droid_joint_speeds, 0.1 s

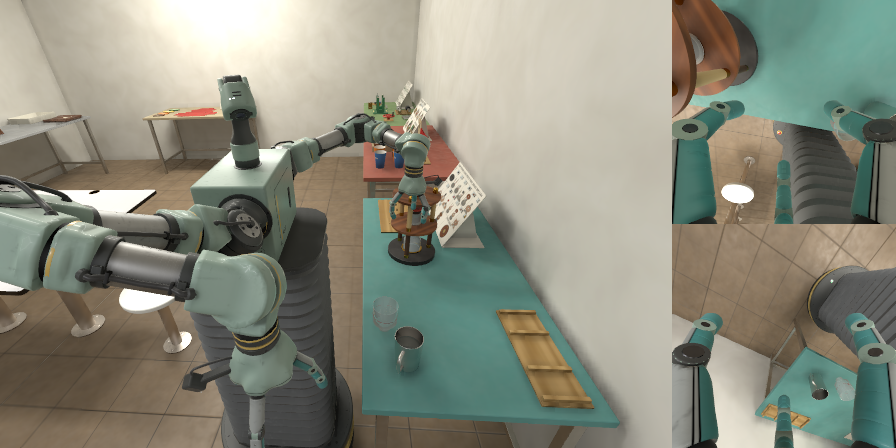R joints 38 133 -48 138 -89 78 80, 172 -471 376, 0 0 -100, 0 100 0, 142, tips 0 -82 147, 71 41 147, -71 41 147. L joints 102 49 -100 106 -117 105 -25, 480 263 312, 0 1 -100, 66 -75 0, 100, tips 0 58 146, 50 -29 146, -50 -29 146. Torso joints 412. Base. Camera 310 -753 867, -8 86 -50, 100 7 -4

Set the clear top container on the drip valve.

[0.00, 0.00, 0.00, 0.00, 0.00, 0.00, 0.00, 0.00, 0.000, 0.000, 0.000, 0.000, 0.000, 0.000, 0.000, 0.000, 0.000, -0.37, -0.32, 0.09, 0.30, -0.26, -0.17, 0.97, 0.30, 0.000, 0.000, 0.000, 0.000, 0.000, 0.000, 0.000, 0.000, 0.000, 0.000, 0.000, 0.000, 0.00]
